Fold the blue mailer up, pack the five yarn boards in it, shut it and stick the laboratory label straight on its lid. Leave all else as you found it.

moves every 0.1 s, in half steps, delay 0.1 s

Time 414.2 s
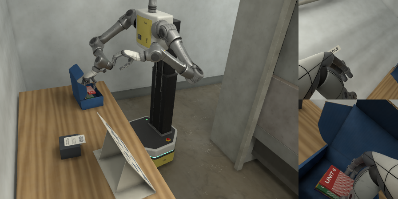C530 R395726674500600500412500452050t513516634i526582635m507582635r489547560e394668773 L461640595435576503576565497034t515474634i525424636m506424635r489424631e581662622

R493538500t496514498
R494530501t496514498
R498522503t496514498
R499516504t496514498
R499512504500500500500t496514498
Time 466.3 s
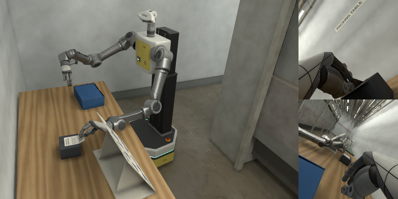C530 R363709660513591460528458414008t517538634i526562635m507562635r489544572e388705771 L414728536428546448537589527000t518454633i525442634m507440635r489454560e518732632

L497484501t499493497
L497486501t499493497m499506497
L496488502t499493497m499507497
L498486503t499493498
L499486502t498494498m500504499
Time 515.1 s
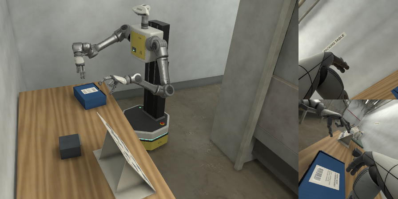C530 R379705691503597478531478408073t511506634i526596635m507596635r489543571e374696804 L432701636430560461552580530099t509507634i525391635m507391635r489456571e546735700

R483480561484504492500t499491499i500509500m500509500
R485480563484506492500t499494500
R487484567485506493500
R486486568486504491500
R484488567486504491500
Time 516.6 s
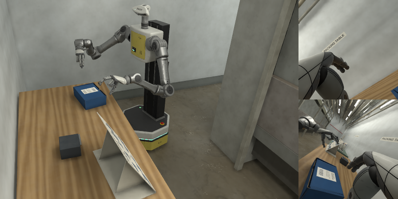C530 R372698723511587451518450415099t509493634i526608635m507608635r489543571e374713841 L432701636430560461552580530099t509507634i525391635m507391635r489456571e546735700

hold
hold
hold
hold
hold
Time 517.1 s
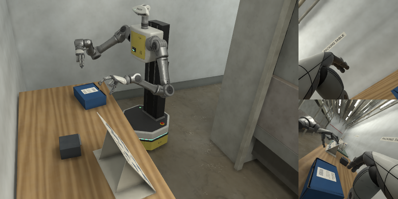C530 R372698723511587451518450415099t509493634i526608635m507608635r489543571e374713841 L432701636430560461552580530099t509507634i525391635m507391635r489456571e546735700

hold
hold
hold
hold
hold
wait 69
done
